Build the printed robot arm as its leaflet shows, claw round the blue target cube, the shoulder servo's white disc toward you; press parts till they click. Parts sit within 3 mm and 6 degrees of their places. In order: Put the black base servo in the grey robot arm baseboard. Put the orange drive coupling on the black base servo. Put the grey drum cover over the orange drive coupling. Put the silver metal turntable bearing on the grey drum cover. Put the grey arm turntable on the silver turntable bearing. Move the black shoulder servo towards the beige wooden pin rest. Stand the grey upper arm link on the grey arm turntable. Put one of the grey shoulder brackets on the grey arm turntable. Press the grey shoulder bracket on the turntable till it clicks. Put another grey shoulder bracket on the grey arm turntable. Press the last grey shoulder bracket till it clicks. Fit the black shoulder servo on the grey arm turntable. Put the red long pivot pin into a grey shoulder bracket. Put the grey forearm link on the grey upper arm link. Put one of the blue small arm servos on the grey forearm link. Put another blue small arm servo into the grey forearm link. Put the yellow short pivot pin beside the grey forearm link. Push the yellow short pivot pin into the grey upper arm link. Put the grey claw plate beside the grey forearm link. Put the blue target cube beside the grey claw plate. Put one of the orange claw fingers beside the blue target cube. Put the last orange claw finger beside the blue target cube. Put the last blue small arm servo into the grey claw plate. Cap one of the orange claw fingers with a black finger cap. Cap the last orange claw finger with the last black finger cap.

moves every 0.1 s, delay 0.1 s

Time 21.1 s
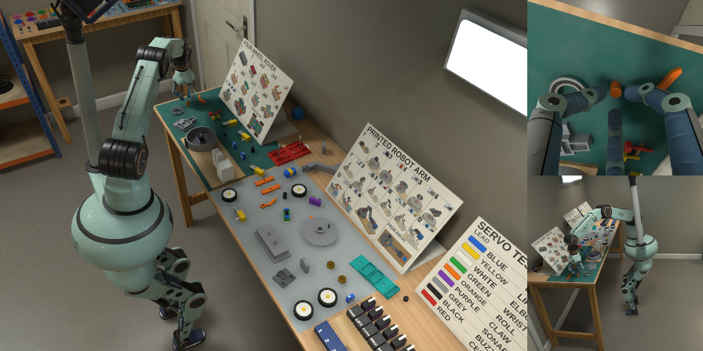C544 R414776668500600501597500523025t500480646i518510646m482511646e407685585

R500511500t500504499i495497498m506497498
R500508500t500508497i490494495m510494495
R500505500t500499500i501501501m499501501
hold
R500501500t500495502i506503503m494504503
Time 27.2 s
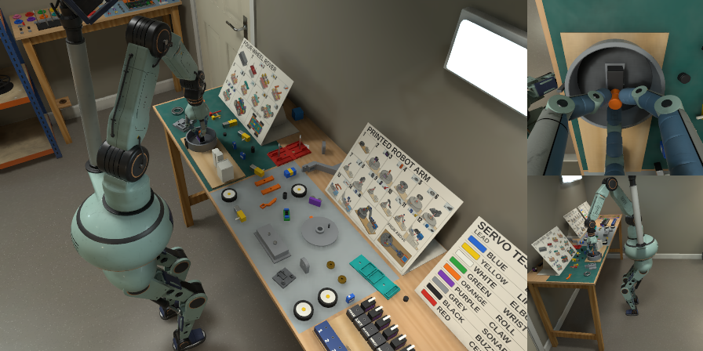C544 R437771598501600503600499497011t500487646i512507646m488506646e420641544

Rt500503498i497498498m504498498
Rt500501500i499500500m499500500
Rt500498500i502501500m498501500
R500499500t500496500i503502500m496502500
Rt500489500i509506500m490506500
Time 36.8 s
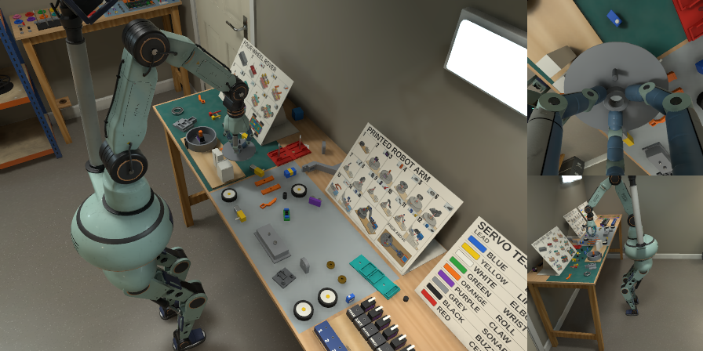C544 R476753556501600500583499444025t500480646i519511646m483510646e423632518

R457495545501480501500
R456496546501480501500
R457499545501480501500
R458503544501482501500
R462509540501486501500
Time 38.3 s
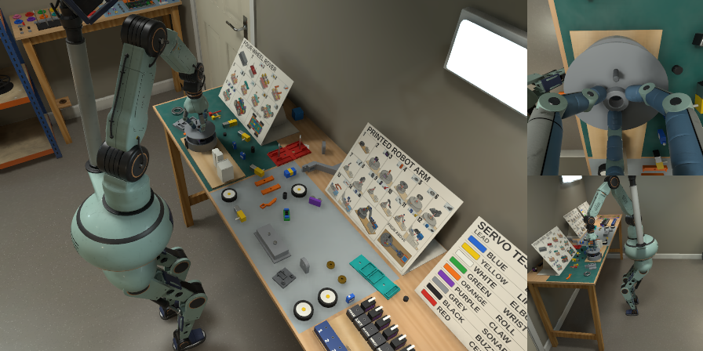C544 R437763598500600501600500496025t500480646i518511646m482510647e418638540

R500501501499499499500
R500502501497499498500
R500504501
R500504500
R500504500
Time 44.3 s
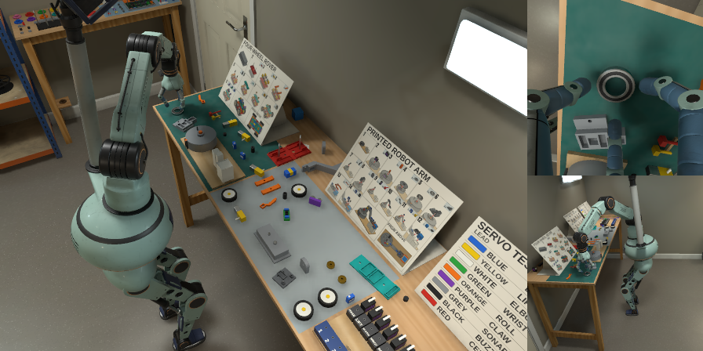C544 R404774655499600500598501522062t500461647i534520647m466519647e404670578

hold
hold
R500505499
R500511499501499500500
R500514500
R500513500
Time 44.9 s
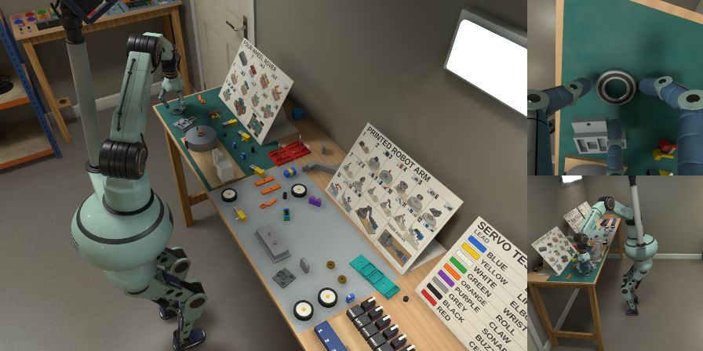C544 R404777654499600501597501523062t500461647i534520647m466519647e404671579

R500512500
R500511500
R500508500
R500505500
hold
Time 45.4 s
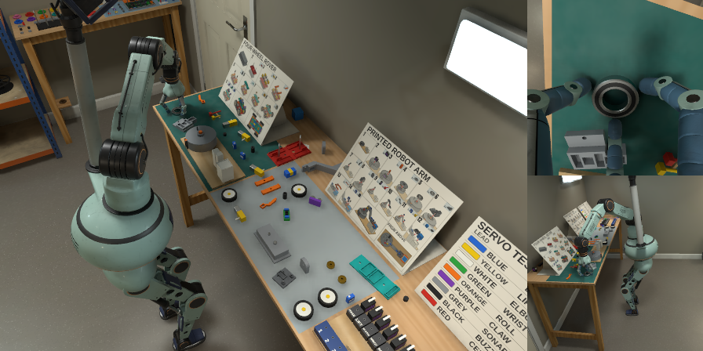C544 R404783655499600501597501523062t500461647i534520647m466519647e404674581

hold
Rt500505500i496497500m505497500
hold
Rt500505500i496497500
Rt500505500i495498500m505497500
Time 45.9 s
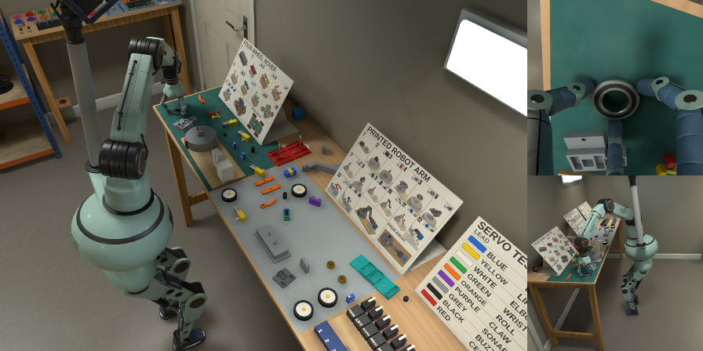C544 R404783654499600501597500523054t500465647i531517647m470517647e404674581

Rt500501500i495498500m505497500
Ri499500500m501500500
Rt500506498i493496497m507496497
Rt500512497i487492495m513493495
Rt500515495i483490493m518490493
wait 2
R500495500i483490494m516490494
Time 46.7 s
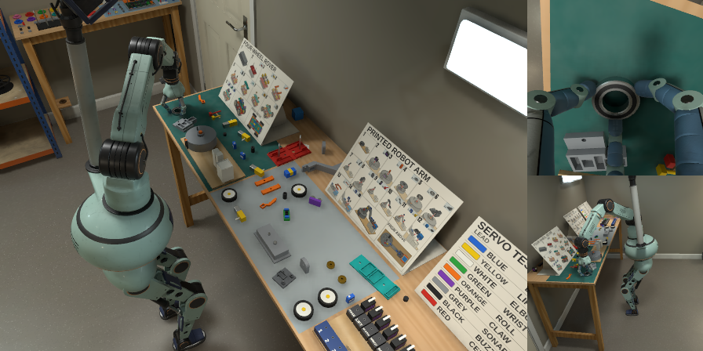C544 R404783654499600501597500523048t500468646i529516646m473516646e404674581

R500489500
R500480500
R500473499
R502474496
R505480491500501500500
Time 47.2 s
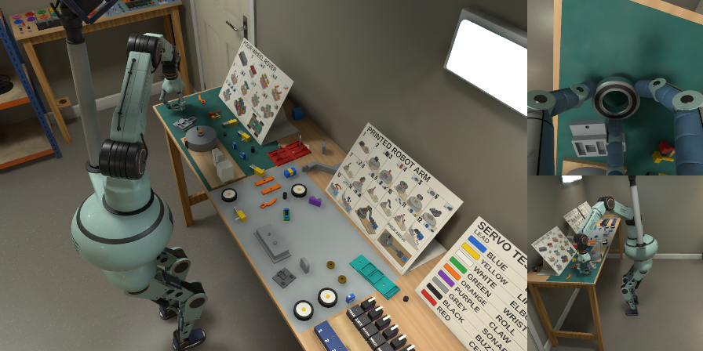C544 R404776654499600501597500523048t500468646i528516646m473516646e404670578

R512484481499502500500
R518486471499504500500
R525487460500506500500
R529487453500507500500
R531487449499507500500
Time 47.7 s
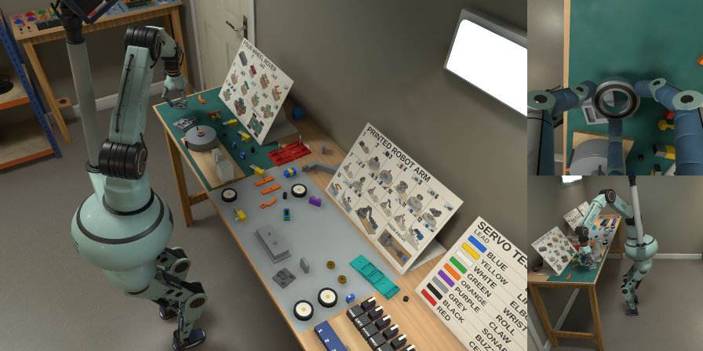C544 R411767642499600501598500517048t500468646i528516646m473516646e408657568

R531488449499507500500
R531489449499507500500
R531490449499507500500
R529494452499506500500
R526500458498506500500
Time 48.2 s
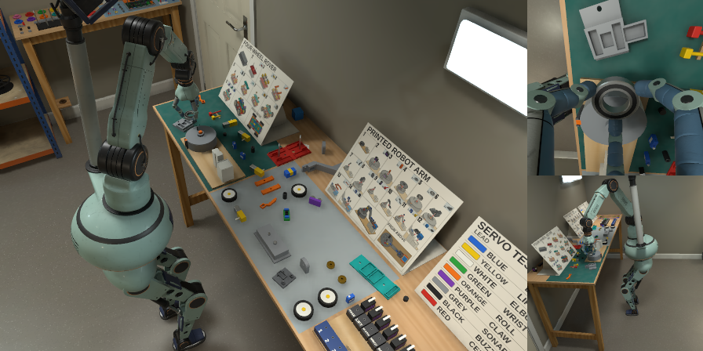C544 R428761614499600501600501504048t500468646i528516646m473516646e415642548

R520508468
R514514477499503499500
R508514488
R503510495
R501505499
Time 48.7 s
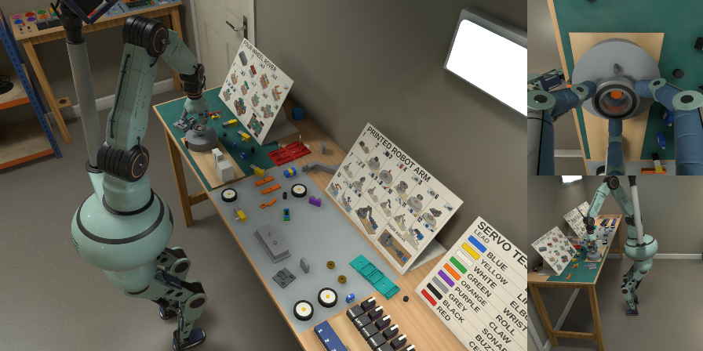C544 R437765598500600500600500497048t500468646i528516646m473516646e418639541

hold
R500500500
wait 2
R500501500m515489494
R500503500500500499500
R500504500
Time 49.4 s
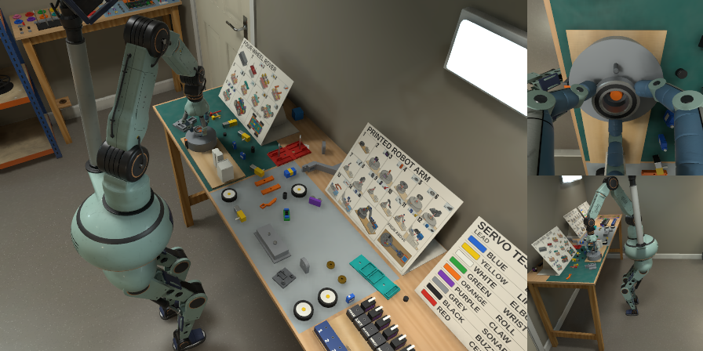C544 R437767598500600500600500497048t500468646i528516646m473516646e419640542

R500504500
R500504500
R500503500
R500502500
hold
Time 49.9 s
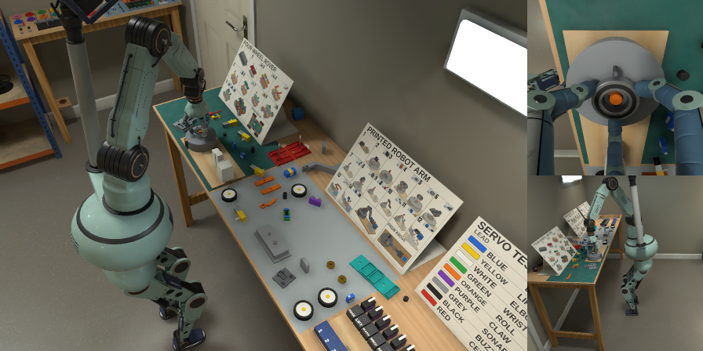C544 R437769598501600500600499497048t500468646i528516646m472516646e419641544

hold
R500500500
R500502500
R500503500
R500503500
R500503500
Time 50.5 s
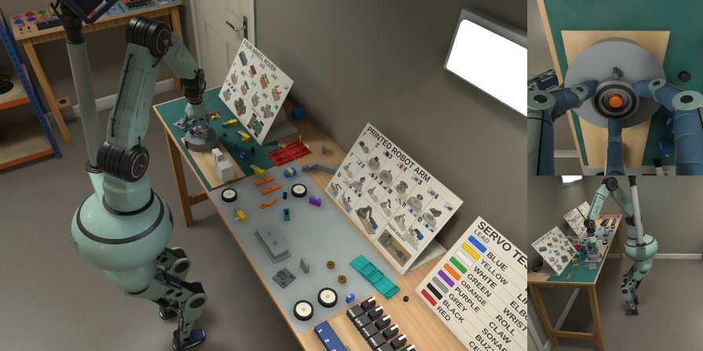C544 R437770598501600500600499497048t500468646i528516646m472516646e419641544

hold
hold
hold
Rt500510497i488492496m512492496
Rt500503499i496497499m504497499
Rt500499500i501501500m499500500
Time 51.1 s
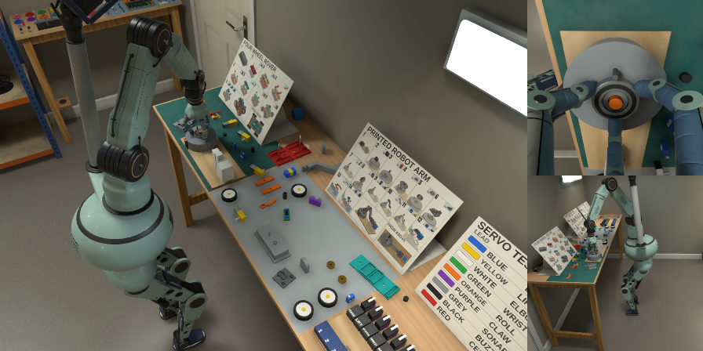C544 R437771598501600500600499497048t500468646i528516646m472516646e420642545

Rt500497500i503502500m497501500
Rt500495500i504502500m496502500
R500499500t500494500i505503500m494504500
R500494500m496503500
R500488500i502501500
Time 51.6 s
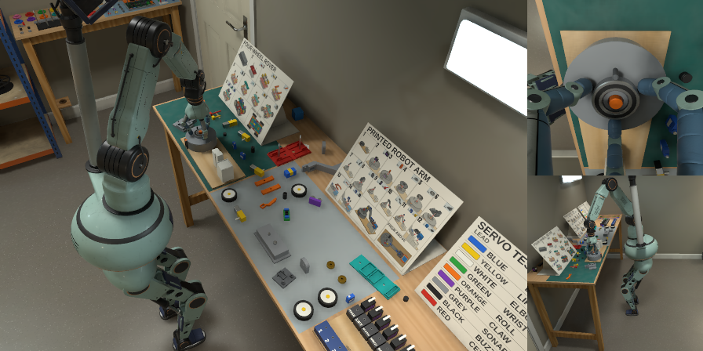C544 R437771598501600500600499497058t500462646i532519646m468518647e420642545

R500480500
R499476501500498500500
R495480506500495500500
R490487512500491500500
R484494521500484500500
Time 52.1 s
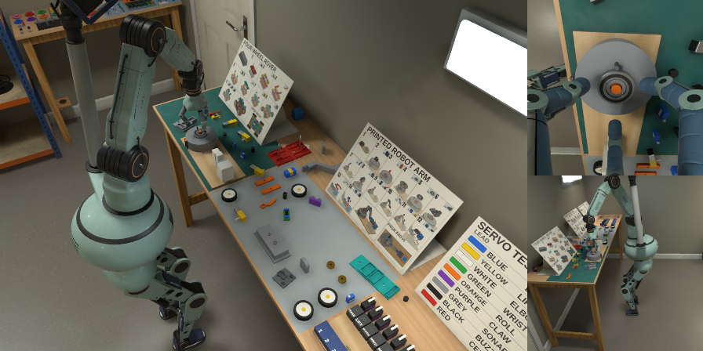C544 R436760599501600501600499503063t500460646i534520646m466520647e417638539

R478498528501477499500
R472503535501471499500
R469507538501467499500
R471511537502468499500
R475514532502472499500
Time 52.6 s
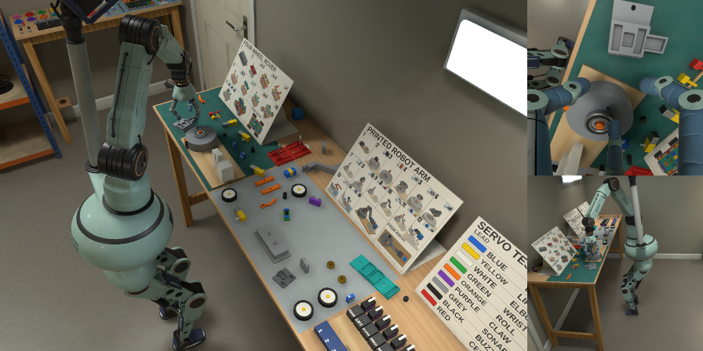C544 R422761617503600502586497550063t500460646i534520646m466520647e413642548

R481518523501479499500
R487520515501484499500
R494517508501491499500
R498512503501497500500
R499506501
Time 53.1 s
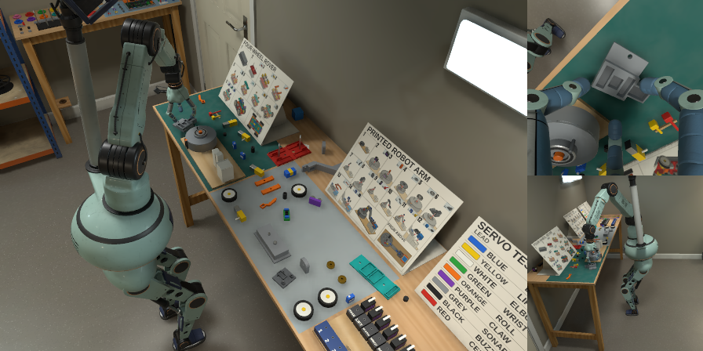C544 R415770627504600504567494574063t500460646i534520646m466520647e409649559

hold
R500500500500500500500
hold
R500501500
R500506500
R500511500
R500514500
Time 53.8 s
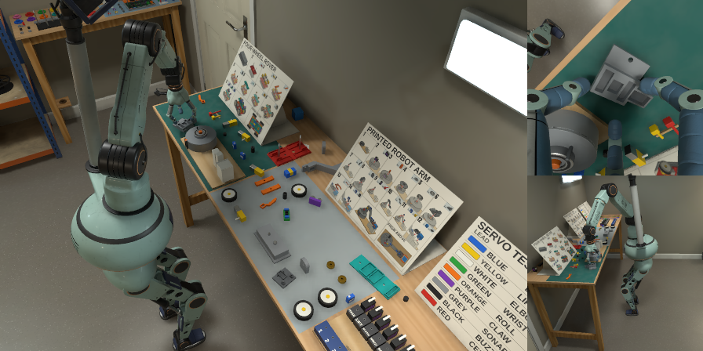C544 R415773627503600504567494574063t500460646i534520646m466520647e410650561

R501515499
R501514499
R500512500
R500509500
R500506500
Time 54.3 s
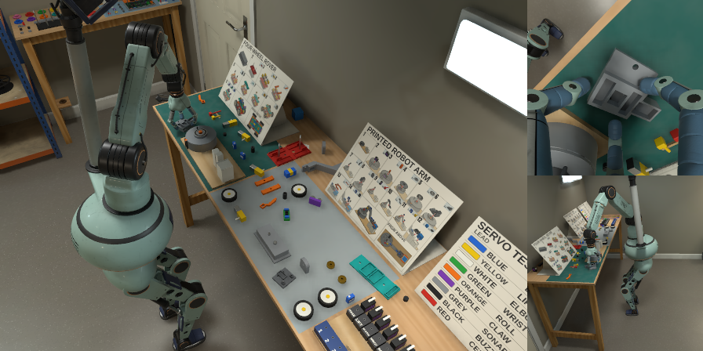C544 R415780626503600504567494574063t500460646i534520646m466520647e410654564

R500503500
hold
hold
Rt500505500i496498500m505497500
hold
hold
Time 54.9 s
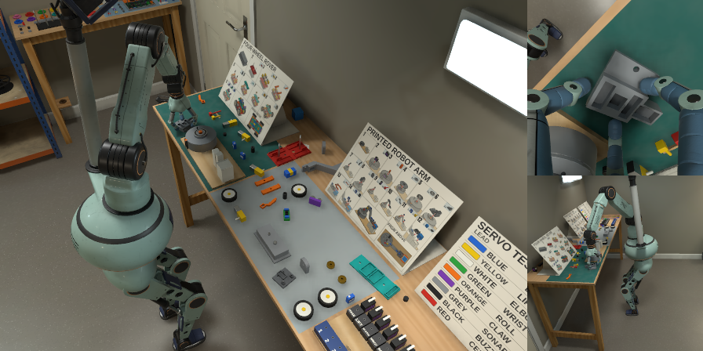C544 R415781627503600505567494574060t500462646i533519646m467519647e410655565

Rt500504500i496498500m505497500
Rt500504500i496498500m501500500
Rt500504500i496498500
Rt500499500i496498500
Ri496497500
hold
Rt500503499i497498499m504498498
Rt500507498i493496497m509495497
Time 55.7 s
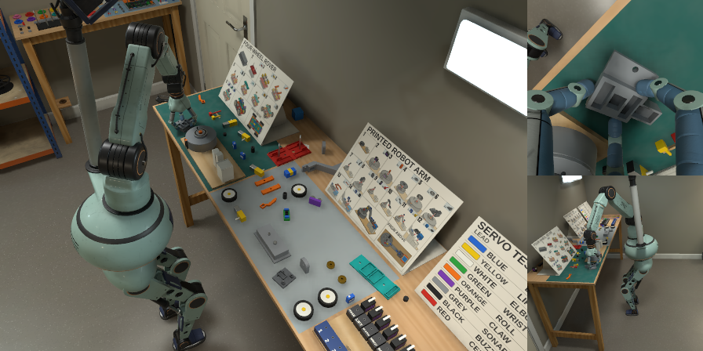C544 R415781627503600505567494574054t500465647i530517647m469518647e410655565

Rt500511497i488493496m514492496
Rt500511497i487493496m513493496
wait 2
R500494500
R500486500
R500474500
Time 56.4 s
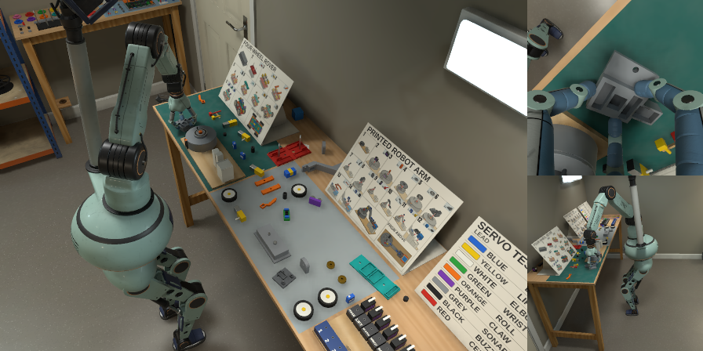C544 R415780626504600504567494574049t500468646i528516646m471517646e410654565

R501465499500501500500
R506460493500504500500
R513463483500508500500
R524472469500512500500
R532480458500515500500
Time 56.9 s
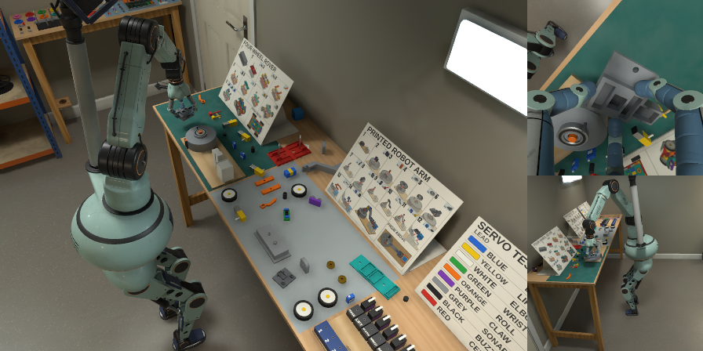C544 R419761621504600505573494568049t500468646i528516646m471517646e410645553

R535489455499515500500
R533496457499514500500
R528504464500511500500
R520509473500507500500
R512510484499504500500
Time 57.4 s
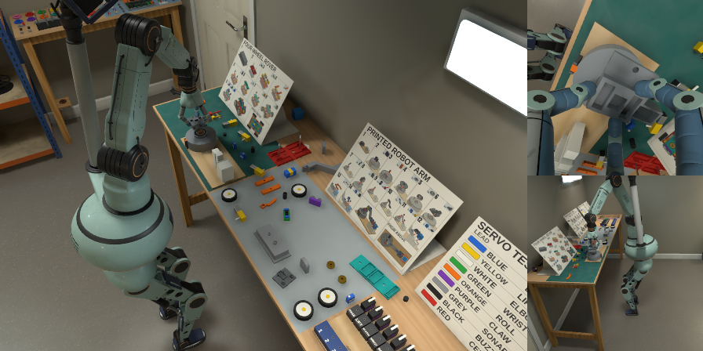C544 R435758599504600505587494549049t500468646i528516646m471517646e415636537

R506510493
R502507498
hold
hold
hold
R499501500
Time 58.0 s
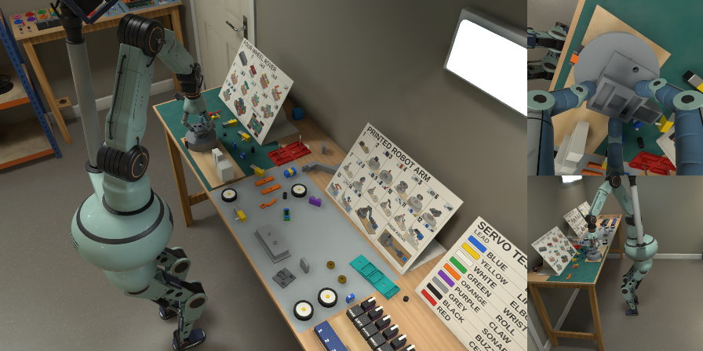C544 R438762596504600503588495547049t500468646i528516646m471517646e416637537

R499503500500501500500
R500504500
R500504500
R500504500
R500504500
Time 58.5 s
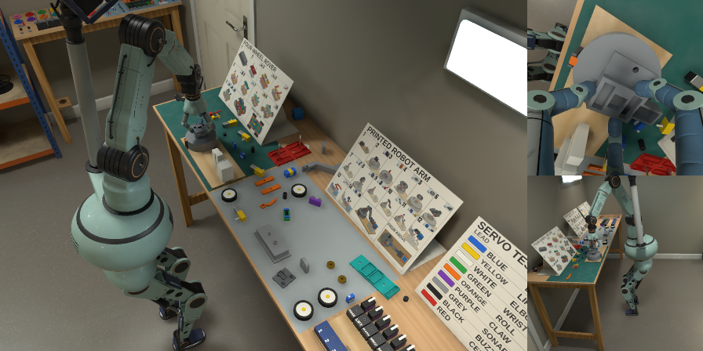C544 R437764596504600503589495546049t500468646i528516646m471517646e417637538

hold
hold
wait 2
R500501500
R500504500
R500507500m513494496
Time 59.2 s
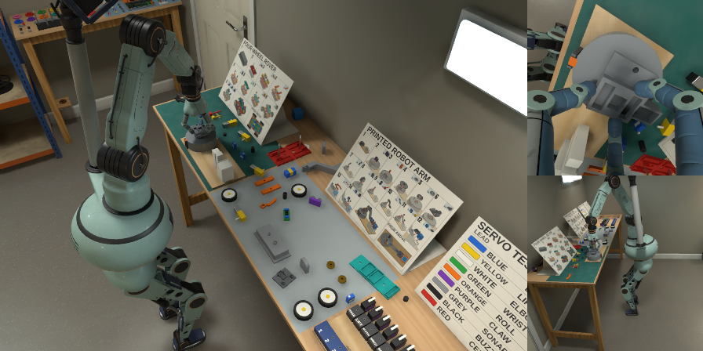C544 R437765596504600503589495546049t500468646i528516646m471516646e417637539

R500507500
R500509500
R500509500
R500509500499500500500
R500510500
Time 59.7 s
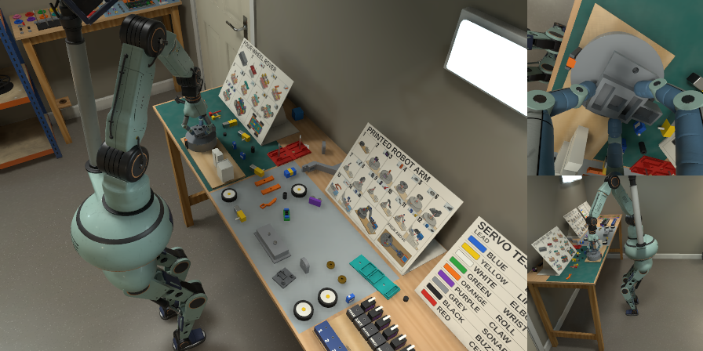C544 R438766596505600504589494546049t500468646i528516645m471516646e417638539

hold
hold
R500500501500500500500t500505499i494497499m506496499
R499500500t500501500i499500500m500500501
Rt500498500i502501500m498501500
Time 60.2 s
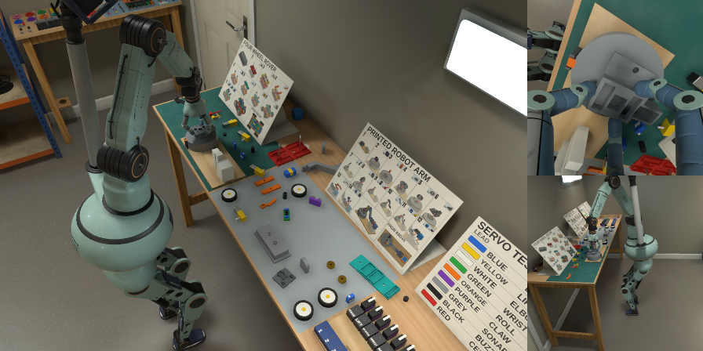C544 R437766596506600504589493546050t500468646i528516646m470517646e417638539

Rt500497500i503501500m498501500
hold
R500499500
R500495500i501501500m499501500
R500489500
R500480500t500498500i501501500
